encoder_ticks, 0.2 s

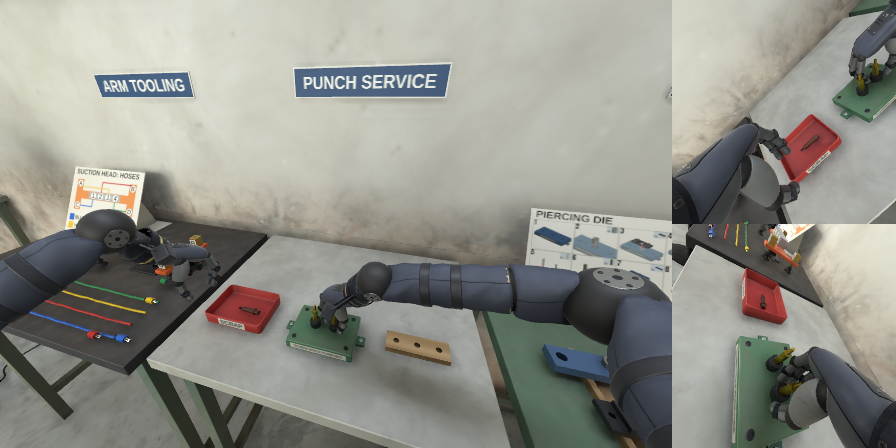R joints 93 21 -106 91 -110 43 -142, 573 36 48, 0 0 -100, 72 69 0, 29, tips 15 25 125, 21 69 125, 3 69 126, -13 69 122, -27 70 109. L joints 68 69 -54 102 80 -71 8, 556 341 164, 0 0 -100, -93 38 0, 40, tips 15 -19 124, 24 -74 125, 6 -75 126, -10 -40 66, -21 -39 60. Torso joints 660. Base. Camera 141 5 551, 89 5 -46, 6 -100 0
3106,2282,846,3084,799,2541,430,29,15,25,125,21,69,125,3,69,126,-13,69,122,-27,70,109,2821,2831,1439,3214,2959,1245,2144,40,15,-19,124,24,-74,125,6,-75,126,-10,-40,66,-21,-39,60,660,0,0,2048

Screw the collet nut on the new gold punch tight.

3106,2282,846,3086,798,2542,433,27,15,28,125,21,66,125,4,66,126,-13,66,122,-27,68,109,2821,2831,1439,3214,2959,1245,2145,40,15,-20,124,24,-74,125,6,-74,126,-10,-41,65,-21,-39,59,659,0,0,2048
